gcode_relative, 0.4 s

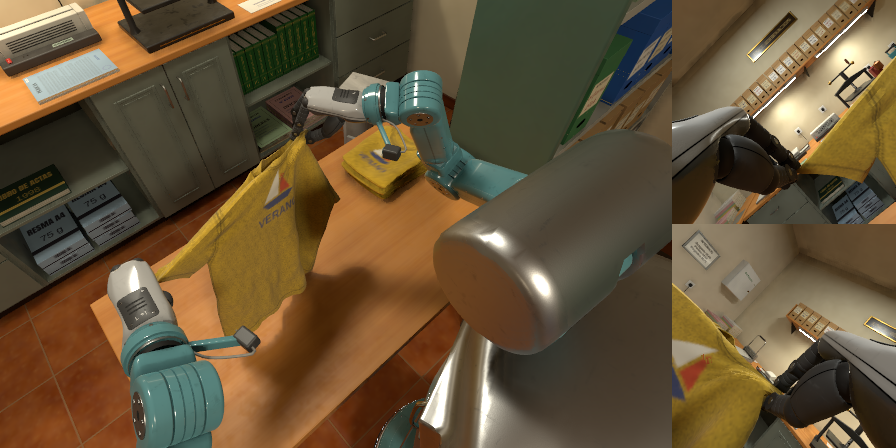R 533 -177 402, 61 23 -76, 72 26 65, 0, tips 22 36 124, 21 51 126, 3 43 124. L 535 177 402, 60 -23 -76, -72 27 -64, 0, tips 14 -46 123, 22 -53 126, 3 -44 124. Base. Camera 154 256 880, 36 -49 -80, -85 -53 -5

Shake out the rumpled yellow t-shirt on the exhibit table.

T1 G91 G1 X2.7 Y8.6 Z39.5
T2 G91 G1 X0.1 Y-4.5 Z38.1 A0.0 B0.0 C0.0 S0.2
